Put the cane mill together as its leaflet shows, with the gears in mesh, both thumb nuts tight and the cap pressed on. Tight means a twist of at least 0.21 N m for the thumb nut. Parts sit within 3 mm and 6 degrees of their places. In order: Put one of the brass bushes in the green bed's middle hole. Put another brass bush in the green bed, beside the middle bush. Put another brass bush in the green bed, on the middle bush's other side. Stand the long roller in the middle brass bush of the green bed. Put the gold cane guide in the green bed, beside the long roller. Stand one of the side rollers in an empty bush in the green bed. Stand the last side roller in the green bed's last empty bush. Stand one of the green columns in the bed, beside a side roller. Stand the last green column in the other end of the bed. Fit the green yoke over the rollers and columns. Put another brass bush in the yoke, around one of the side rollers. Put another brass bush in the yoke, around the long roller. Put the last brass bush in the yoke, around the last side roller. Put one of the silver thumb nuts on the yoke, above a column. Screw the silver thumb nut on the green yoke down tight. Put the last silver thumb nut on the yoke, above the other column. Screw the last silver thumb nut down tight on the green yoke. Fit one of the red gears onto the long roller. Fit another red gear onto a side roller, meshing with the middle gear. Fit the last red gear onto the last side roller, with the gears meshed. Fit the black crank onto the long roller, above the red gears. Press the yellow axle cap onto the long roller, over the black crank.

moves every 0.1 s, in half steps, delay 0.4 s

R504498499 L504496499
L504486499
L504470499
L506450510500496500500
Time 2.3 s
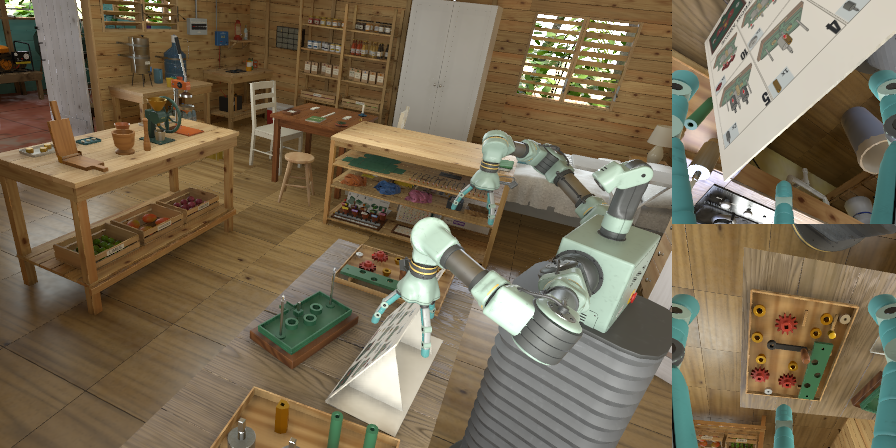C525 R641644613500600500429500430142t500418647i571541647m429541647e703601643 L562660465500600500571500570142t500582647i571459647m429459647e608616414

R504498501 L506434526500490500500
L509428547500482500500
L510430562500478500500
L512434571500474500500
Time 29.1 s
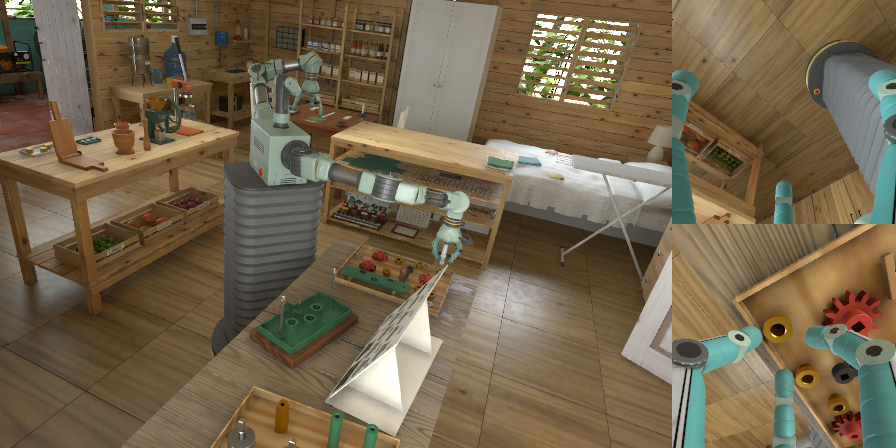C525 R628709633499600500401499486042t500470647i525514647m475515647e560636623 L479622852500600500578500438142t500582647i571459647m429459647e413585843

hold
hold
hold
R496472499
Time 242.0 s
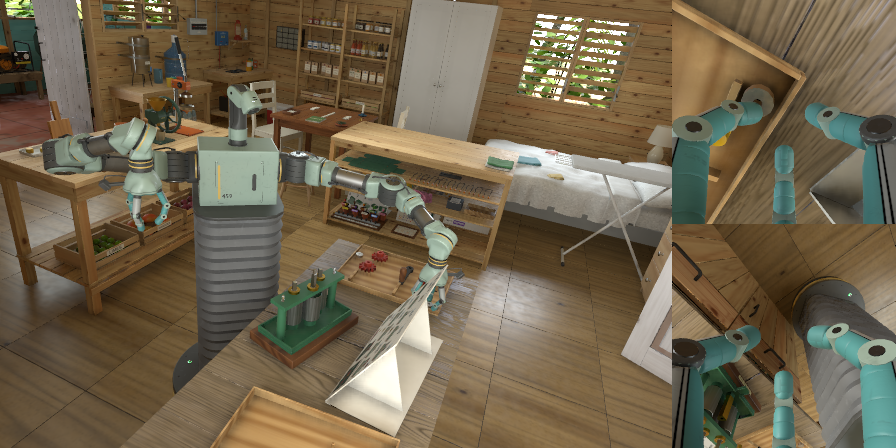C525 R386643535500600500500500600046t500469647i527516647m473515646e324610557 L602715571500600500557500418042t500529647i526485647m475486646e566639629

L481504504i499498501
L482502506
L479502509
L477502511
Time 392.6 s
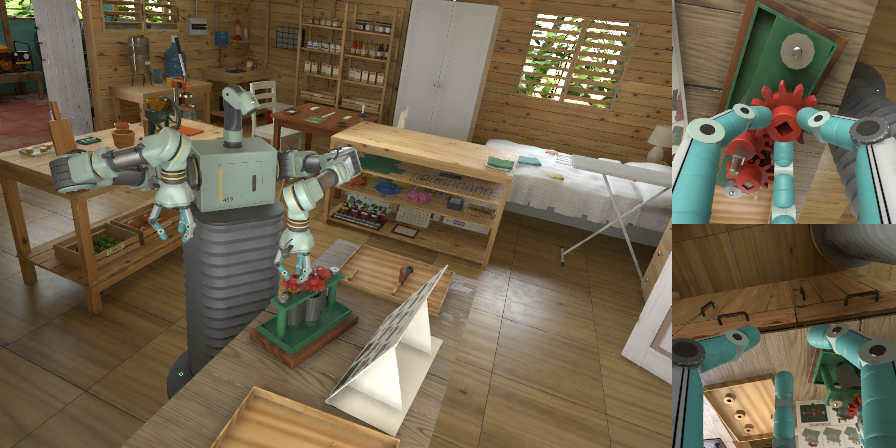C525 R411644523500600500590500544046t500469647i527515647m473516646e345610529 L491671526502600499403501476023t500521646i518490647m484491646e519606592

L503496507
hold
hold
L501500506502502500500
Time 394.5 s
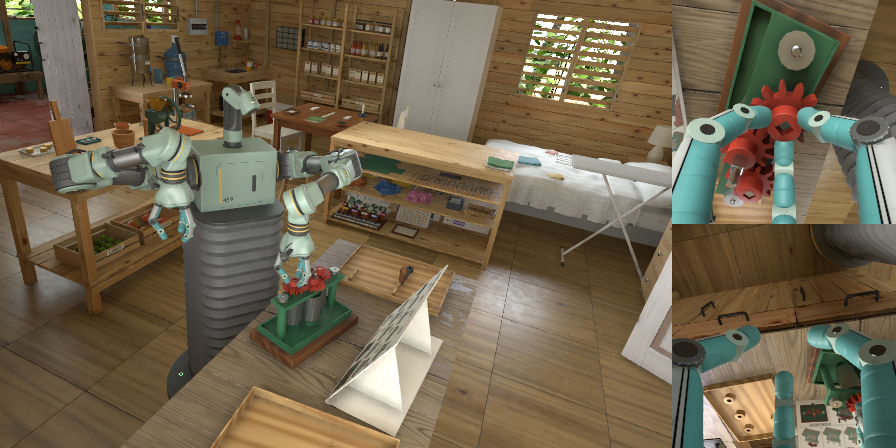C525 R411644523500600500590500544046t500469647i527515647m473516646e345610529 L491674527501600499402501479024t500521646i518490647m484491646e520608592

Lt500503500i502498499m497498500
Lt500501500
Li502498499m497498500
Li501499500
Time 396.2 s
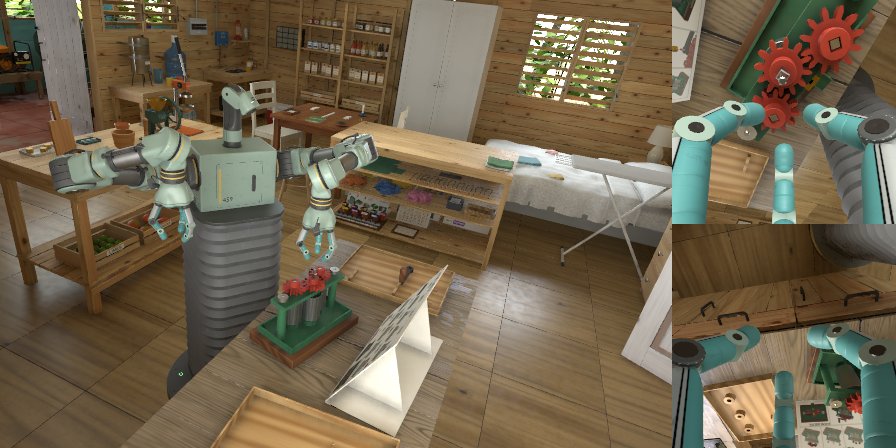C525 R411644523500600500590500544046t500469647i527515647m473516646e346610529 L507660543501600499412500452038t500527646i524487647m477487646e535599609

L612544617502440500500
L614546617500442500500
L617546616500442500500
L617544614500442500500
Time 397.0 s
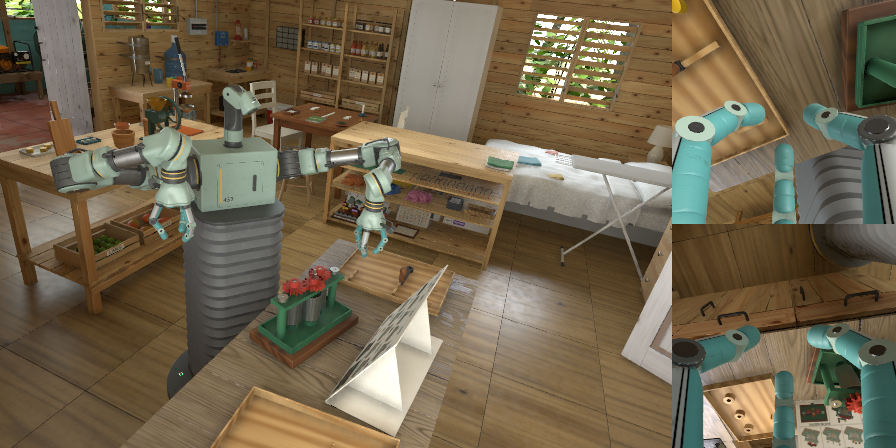C525 R411644523500600500590500544046t500469647i527515647m473516646e345610529 L549677585500600500468500405038t500527646i524487647m477487646e560612655

L607540614500442498500
L607540614500442500500
L601540610500444500500
L592540600500448498500t500503500i502498500m497498500
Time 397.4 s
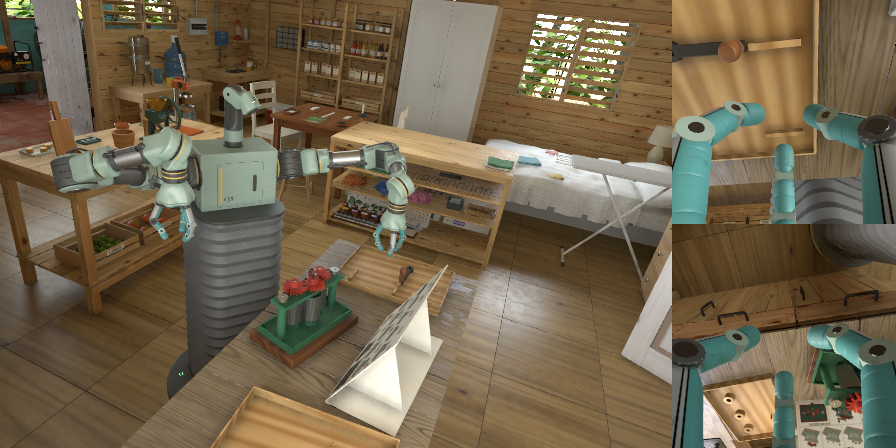C525 R411644523500600499590500544046t500469647i527515647m473516646e345610529 L570685605499600500505500400038t500527646i524487647m477487646e562622675

L563544572500464498500
L535546541500480498500
L511532515500492498500
L501514504
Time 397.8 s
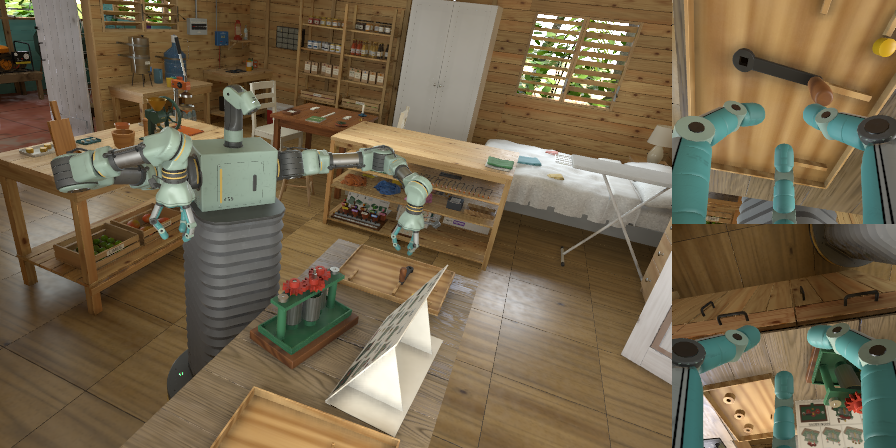C525 R411644523500600499590500544046t500469647i527515647m473516646e345610529 L590693625498600500540500408038t500527646i524487647m477487646e560629689

hold
hold
hold
hold
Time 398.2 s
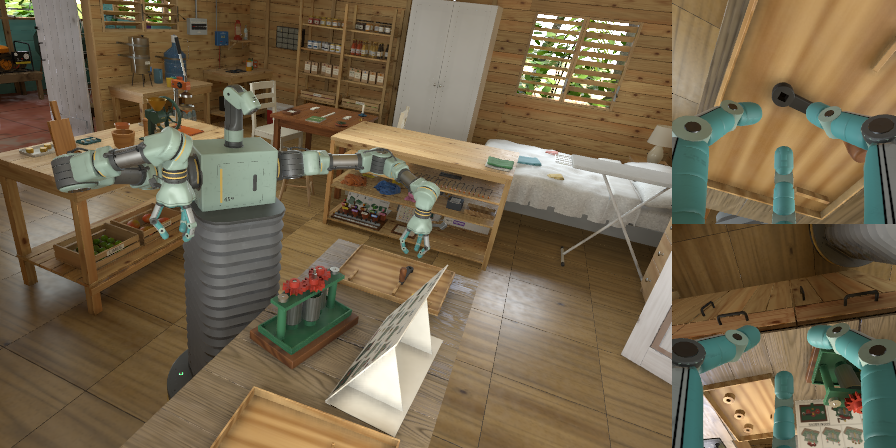C525 R411644523500600499590500544046t500469647i527515647m473516646e346610529 L599702635499600500555500417044t500530646i526485647m474485646e559633693

hold
L495496497
hold
L495496497
hold
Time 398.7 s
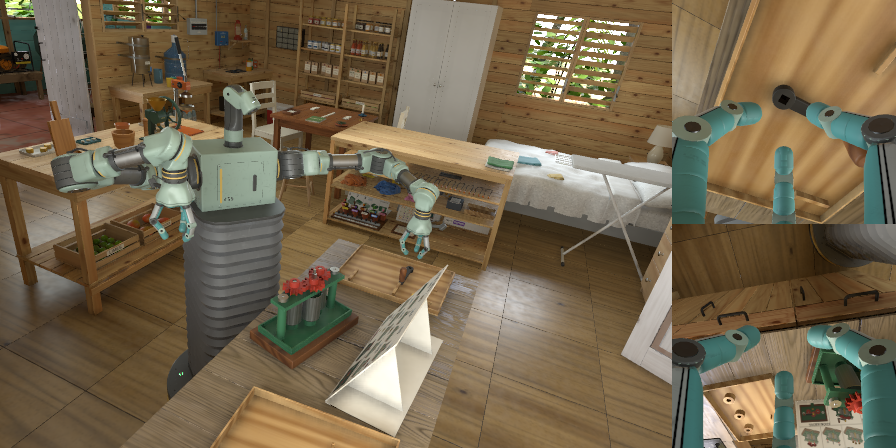C525 R411644523500600499590500544046t500469647i527515647m473516646e346610529 L599702635500600500556500417044t500530646i526485647m474485646e559633693

hold
hold
L495520503
L493544504
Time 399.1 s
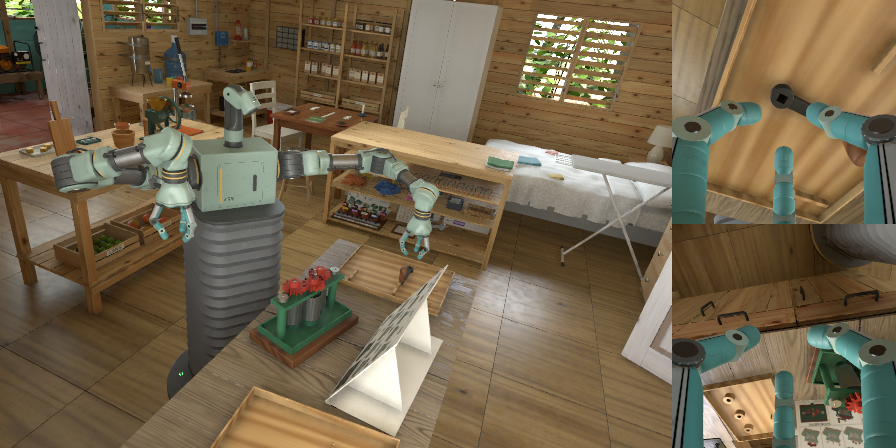C525 R411644523500600499590500544046t500469647i527515647m473516646e346610529 L599702635500600500556500417044t500530646i526485647m474485646e559633693

L492572506e504508484
L495580505e507508479
L497570503
L497550503500500500500
L498524501
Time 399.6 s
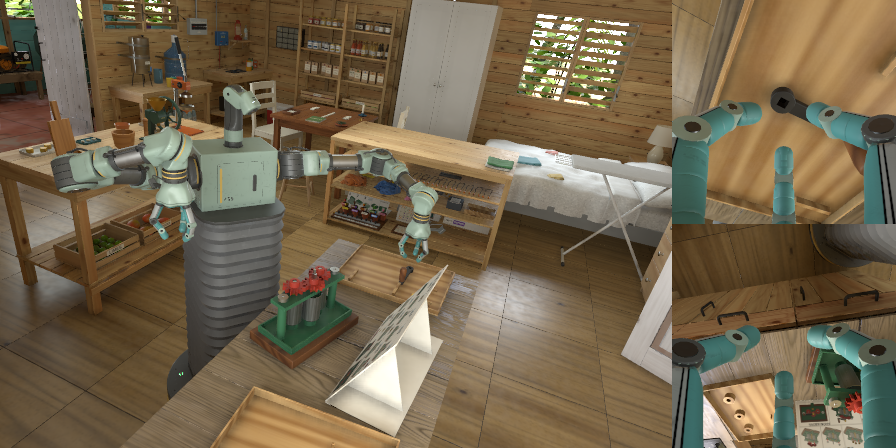C525 R411644523500600499590500544046t500469647i527515647m473516646e346610529 L598707635500600500556500417044t500530646i526485647m474485646e560633693

hold
L496498501
hold
hold
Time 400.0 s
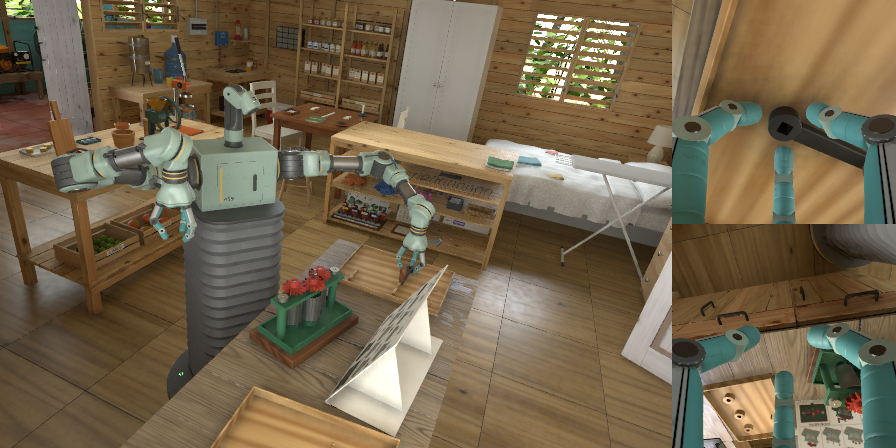C525 R411644523500600499590500544046t500469647i527515647m473516646e346610529 L598720635499600500556501417044t500530646i526485647m474485646e560635690

Lt500496500i496503500m503502500
Li495503500m504502500
Lt500496500m504502500
Lt500496500i495503500m504502500
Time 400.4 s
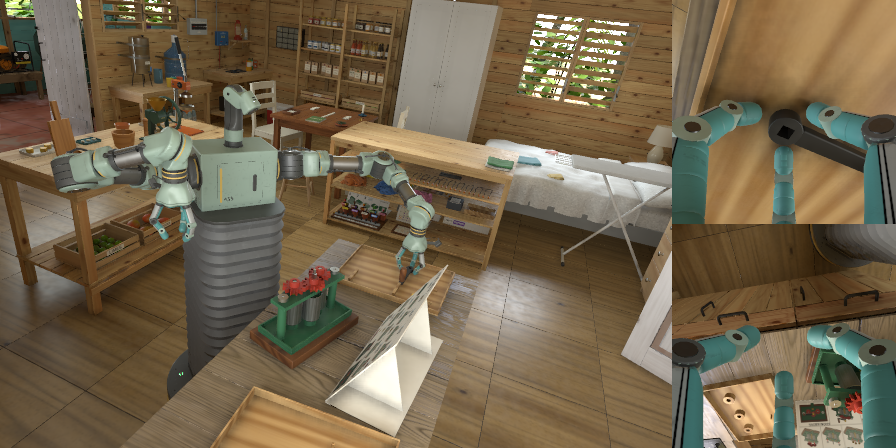C525 R411644523500600499590500544046t500469647i527515647m473516646e345610529 L598720635499600500556500417044t500530646i526485647m474485646e560635690

Lt500496500i495503500m504502500
Lt500496500i495503500m504502500
Lt500496500i495503500m504503500
Lt500501500i499500499m504503500
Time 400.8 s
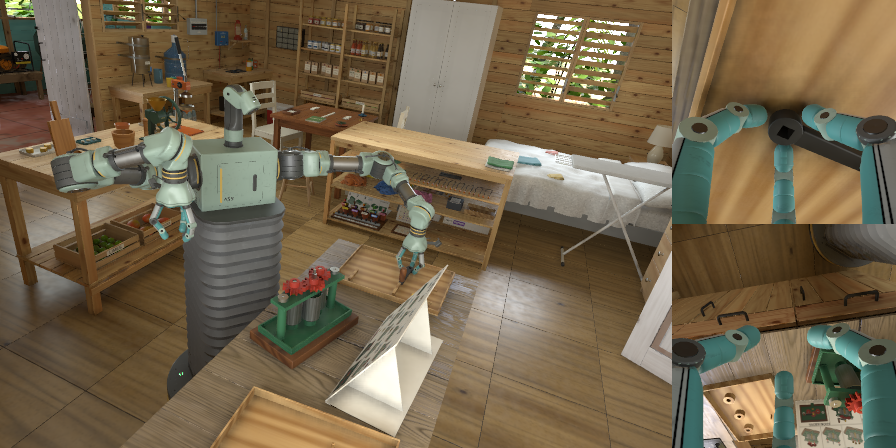C525 R411644523500600499590500544046t500469647i527515647m473516646e345610529 L598720635499600500556500417035t500526646i521488647m478487646e560635690

Lt500494497i491505495m508505496
Lt500482491i477514485m522512487
Lt500477488i472516481m526515482
Lm525514483
Li474516482
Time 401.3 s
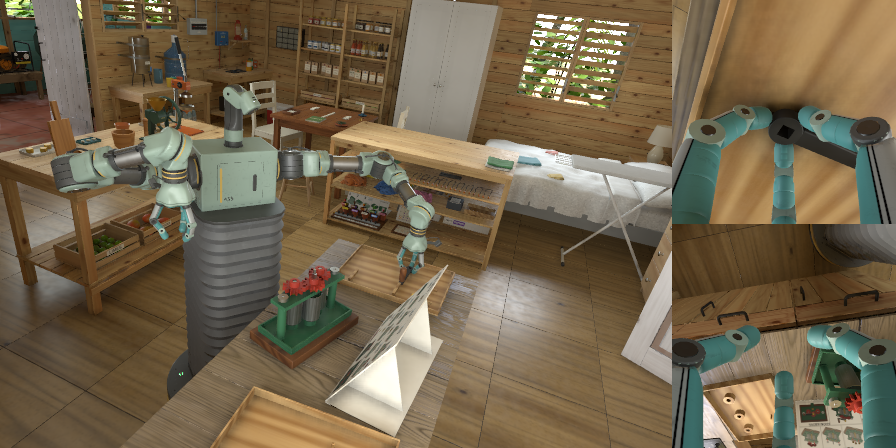C525 R411644523500600499590500544046t500469647i527515647m473516646e346610529 L598720635499600500556500417026t500523646i517490647m482490647e560635690

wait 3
L496478499
L493458496
L476438478500502500500
L457430457500504500500i475517483
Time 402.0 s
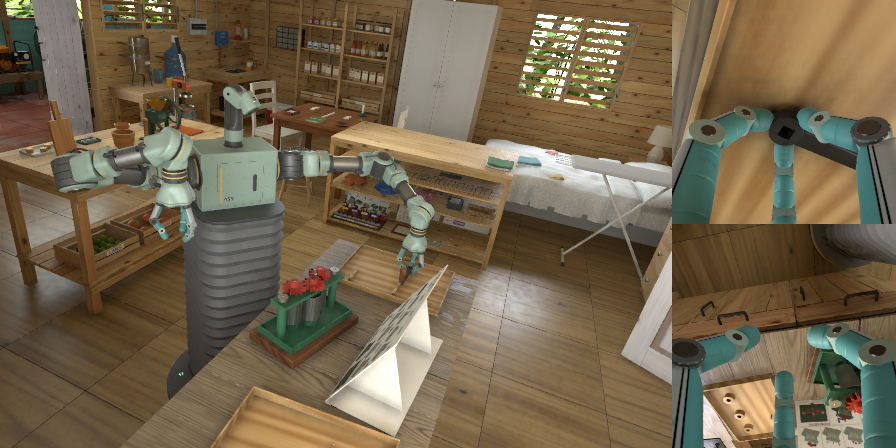C525 R411644523500600499590500544046t500469647i527515647m473516646e345610529 L598720635499600500556500417023t500521646i516490646m483490646e560635690

L431420428500506500500t500477488i474518482m527515482
L414418410500506500500t500474486i471519478m530516478
L405418396498506500500t500471483i468521474m533518474
L404422393498508501500t500470483i466522473m534519473e512454423
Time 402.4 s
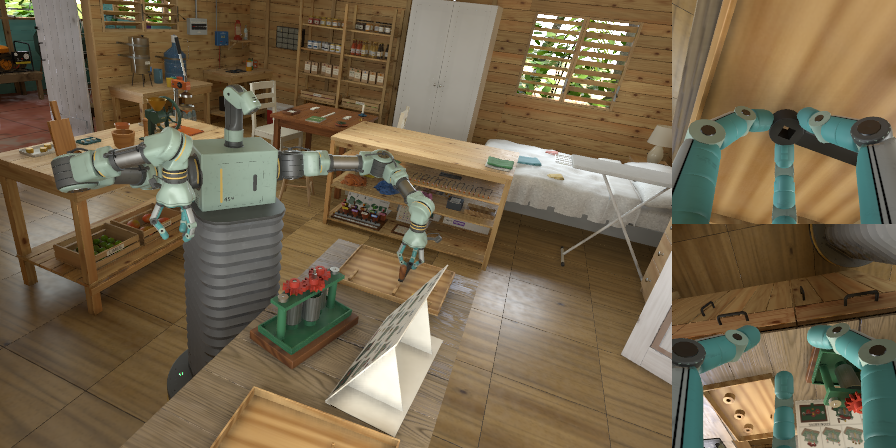C525 R412644523500600499590500544046t500469647i527515647m473516646e345610529 L596714633499600500555501417023t500521646i515491645m483490646e560634691

L404424393500508502500e510452414
L405422396500508502500t500470482e506450407
L401424398500506502500e501450402
L398424400498506501500e495452400
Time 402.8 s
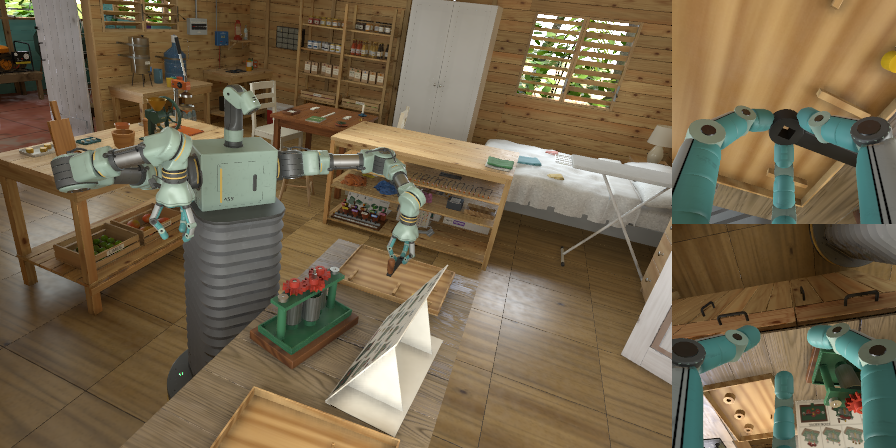C525 R411644523500600499590500544046t500469647i527515647m473516646e345610529 L581700617500600500552500415023t500521646i515491645m483490645e561630685

L401420398498508500500
L403418397498508500500
L405420397500508502500
L403422397500506502500
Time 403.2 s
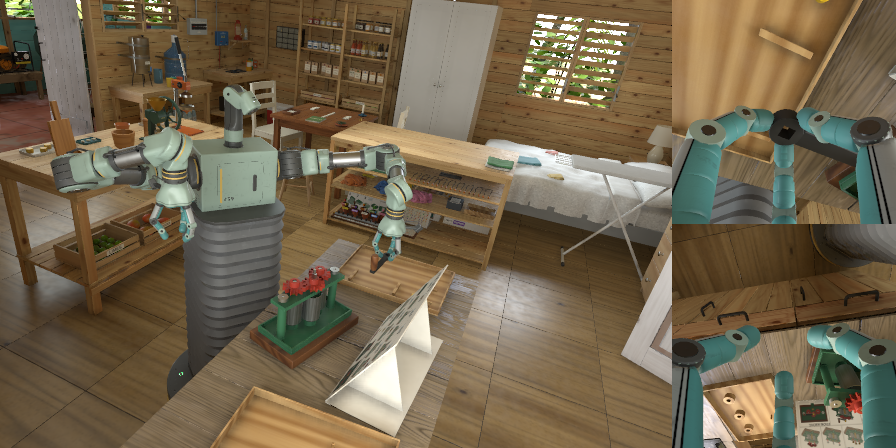C525 R411644523500600499590500544046t500469647i527515647m473516646e346610529 L565687598500600501548501412023t500521646i515491645m483490646e563621670

L401428398498506501500
L399430398498508501500
L400432400498508501500i468523473
L400436400498508501500
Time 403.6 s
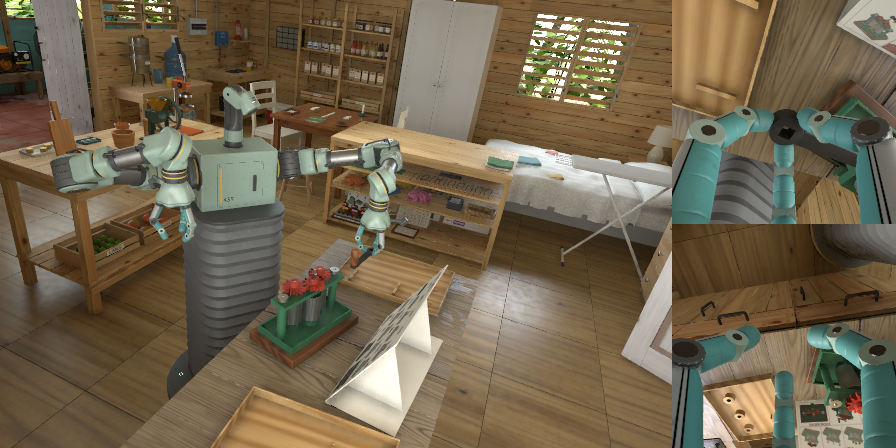C525 R411644523500600499590500544046t500469647i527515647m473516646e345610529 L545672577500600501543501410023t500521646i515491645m483490645e558609646

L401454398498508500500
L398476394498508500500
L402494395500508500500
L410502401498506501500
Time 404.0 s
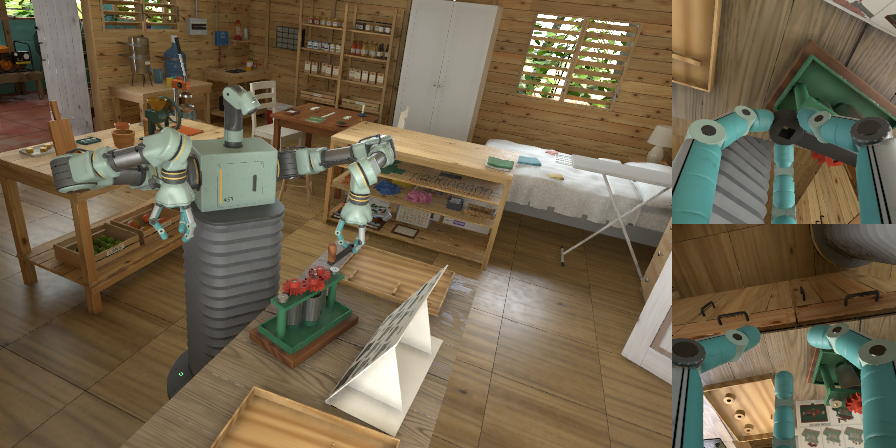C525 R411644523500600499590500544046t500469647i527515647m473516646e345610529 L527660558500600500539501408023t500521646i515491645m484490645e548601626

L436516431498504501500
L463528465
L490524491498502501500
L500512502
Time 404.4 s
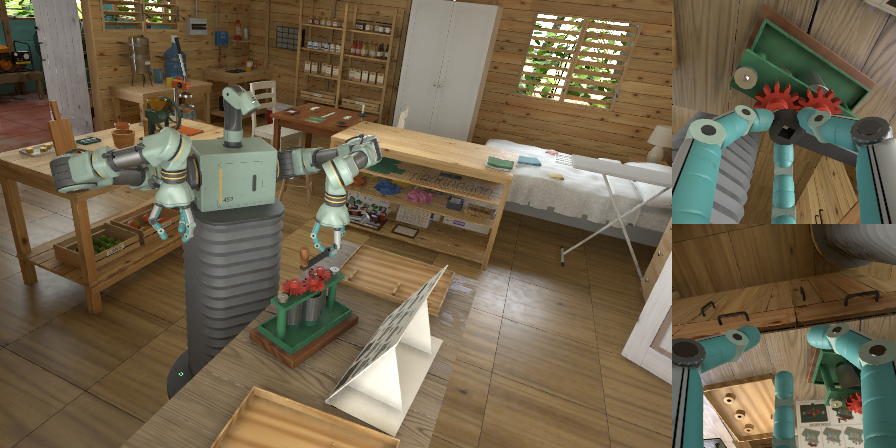C525 R411644523500600499590500544046t500469647i527515647m473516646e345610529 L512657541500600501535501406023t500521646i516491645m484490645e536600610

hold
hold
hold
hold
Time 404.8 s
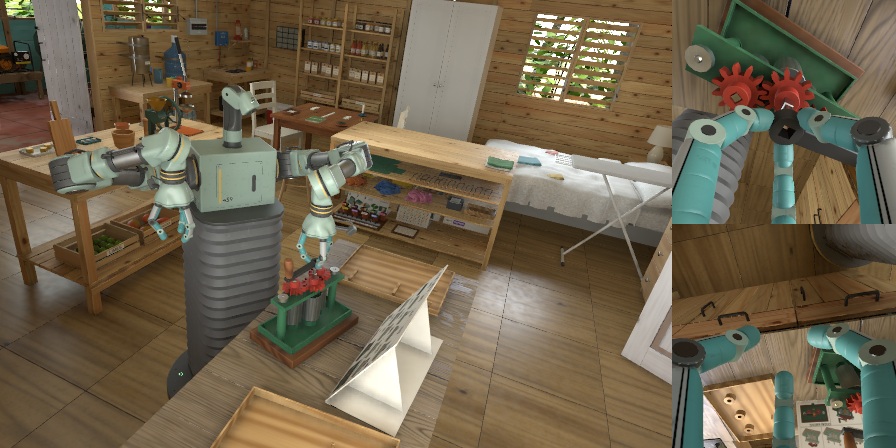C525 R411644522500600500590500544046t500469647i527515647m473516646e345610529 L505662533500600501533501406023t500521646i516491645m484490645e528603600

Li468523474m532520473
L503496507
L504496507
L504496507
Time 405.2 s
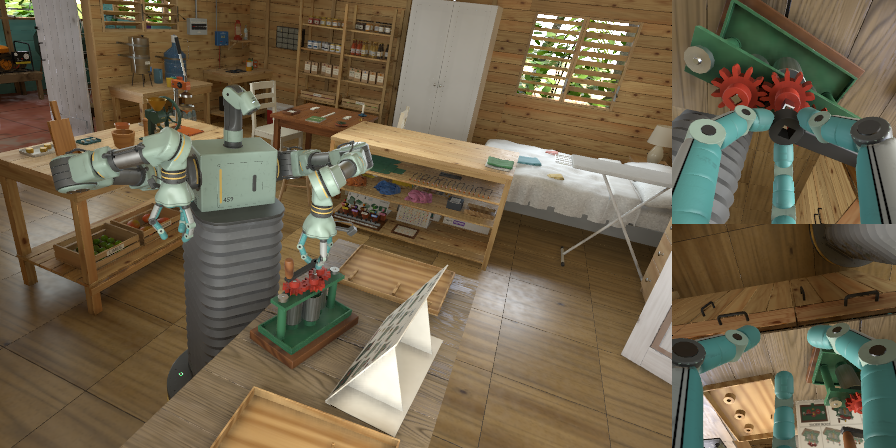C525 R411644523500600500590500544046t500469647i527515647m473516646e345610529 L505662533499600501533501406023t500521646i516491645m484490645e528603600

hold
hold
hold
L499500504493498504500
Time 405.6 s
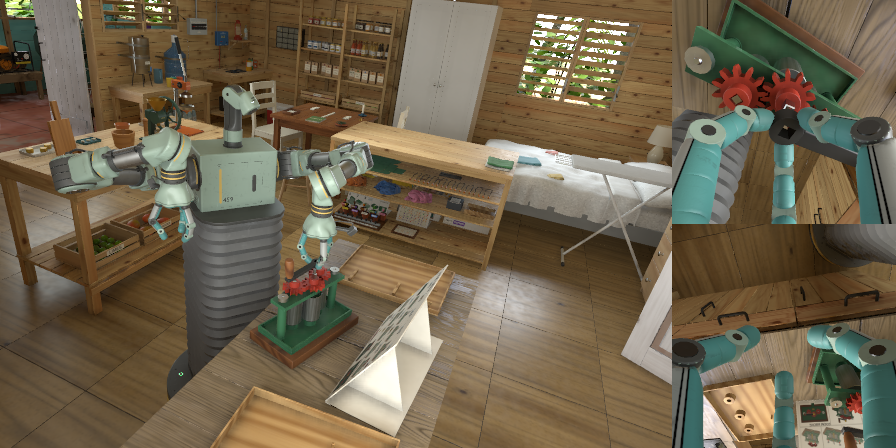C525 R411644523500600500590500544046t500469647i527515647m473516646e345610529 L505662534499600501533501406023t500521646i516491645m484490645e528603600

L498504501488498507500
L498508501486496509500
L498508501488496509500
L497512503490498508500
L497514503
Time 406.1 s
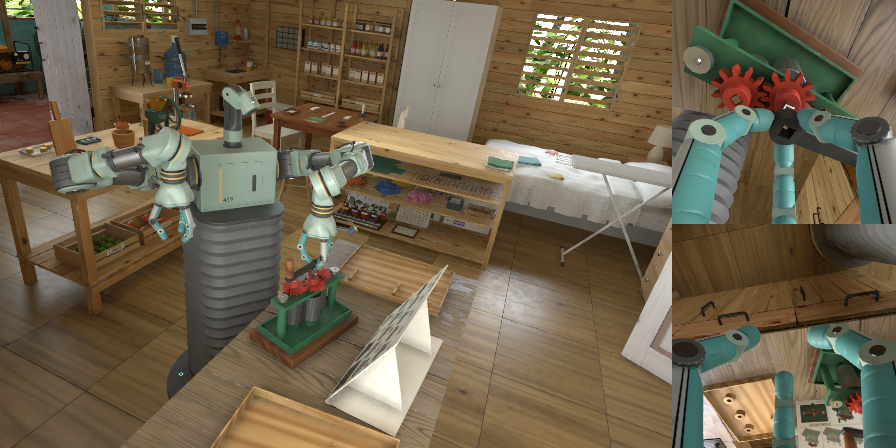C525 R411644522500600500590500544046t500469647i527515647m473516646e345610529 L505662533498600499534499406023t500521646i516491645m484490645e529603601

L499516504498500501500
L499514504i469524474
L499514504
L499516504
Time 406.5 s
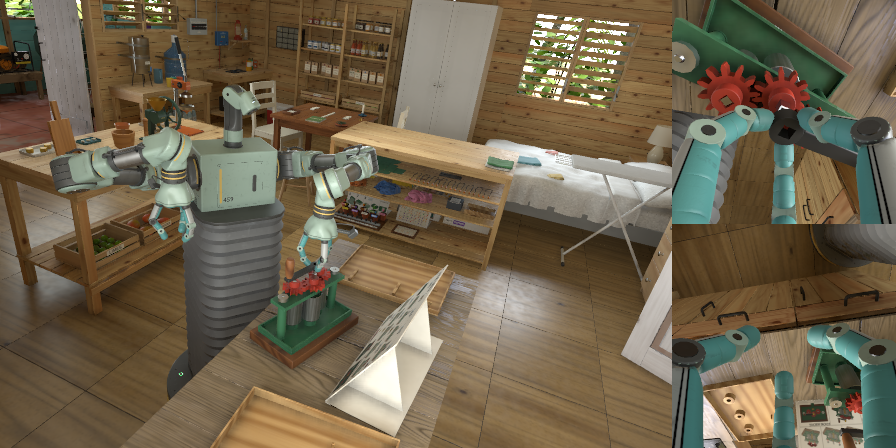C525 R411644523500600500590500544046t500469647i527515647m473516646e345610529 L504665533494599492536495407023t500521646i516491645m484490645e534607604

L501516504
L501514504
L499510504
hold
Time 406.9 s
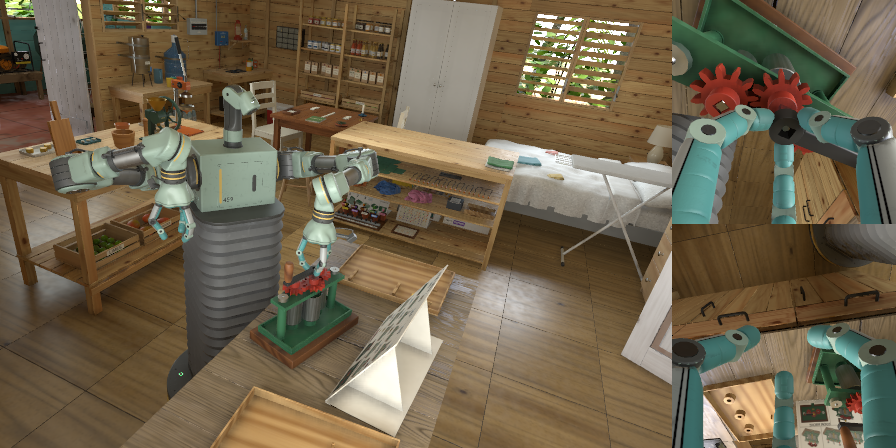C525 R411644523500600500590500544046t500469647i527515647m473516646e345610529 L504668533494599492536495407023t500521646i516491645m484491645e535609603

hold
hold
hold
L499498504
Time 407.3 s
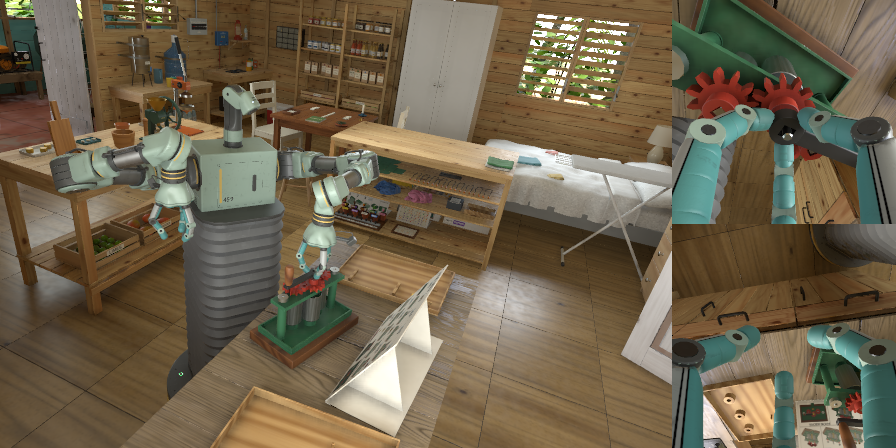C525 R411644523500600500590500544046t500469647i527515647m473516646e345610529 L504671533494599492536494407023t500521646i516491645m484491645e535611603

L499502504
L499504504m531520474
L500506502500500500500t500476487i475518483m525516482
Lt500491497i491507496m509506496
Lt500501500i501500500m500499500
Lt500502500i501499500m498499500
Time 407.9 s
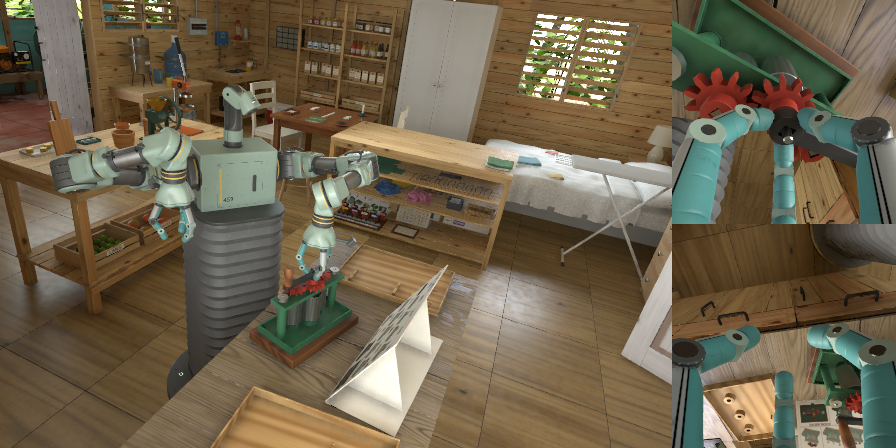C525 R411644523500600500590500544046t500469647i527515647m473516646e345610529 L504671533494599492536494407023t500521646i516492645m484491645e535611603

L499500504t500503500i502499500m498499500
Lt500503500i503499500m497498500
hold
Lt500500499
